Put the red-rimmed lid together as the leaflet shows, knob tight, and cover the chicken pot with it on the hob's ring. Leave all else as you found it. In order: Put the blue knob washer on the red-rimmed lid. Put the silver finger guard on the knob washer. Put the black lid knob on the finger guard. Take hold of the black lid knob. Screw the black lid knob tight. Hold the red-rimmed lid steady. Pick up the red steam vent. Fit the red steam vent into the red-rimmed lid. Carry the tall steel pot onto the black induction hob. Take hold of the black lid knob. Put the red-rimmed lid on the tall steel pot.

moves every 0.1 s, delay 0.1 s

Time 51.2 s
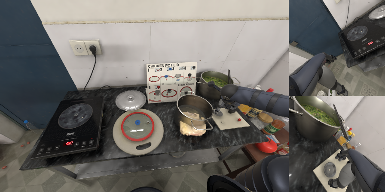C543 R614628360500600500587500549070t514504624i524589626m506589625r490540566l479539559e627553279 L366589260500600500532500405096t515512623i521394624m504394625r487393622l472396602e387527159 E482543

hold
hold
L506503510t500498501i500502501m500502500r500503500l500502501
L513506521500501500500t500490501i500510501m500511500r500511500l500508504
L519510532500502500500t500489501i500511501m500512500r500512500l500508504
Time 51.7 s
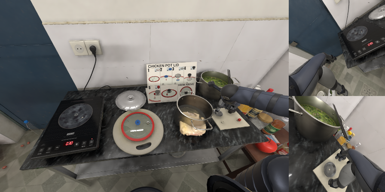C543 R614628360500600500587500549070t514504624i524589626m506589625r490540566l479539559e627553279 L368590263500600500532500405096t515511623i521396625m504395625r487395622l472397603e385528161 E482543

L522512538500503500500t500486500i500512500m500512500r500512500
L524513542500503500500t500488500i500511500m500512500r500512500l501505503
L525513543500503500500t500495500i500502500m500502500r500506500l501506503
L528512544500503500500t501482500i500510500m500507500r500506500l501509503
L531512543501503500500t500498500i500500499m500501500l500503501
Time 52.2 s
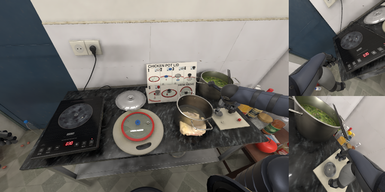C543 R614627360500600500587500549070t514504624i524589626m506589625r490540566l479539559e627553279 L381597287500600499526499404065t515492625i521412626m504411625r488413622l473410609e366545186 E482543

L533512540501503500500t500485499i500507500m500505500l500503500
L535512538500503500500t499505500i500499500
L537511537500504501500i500501500l500502500e497541558
L540510535500504501500
L543508532500503500500
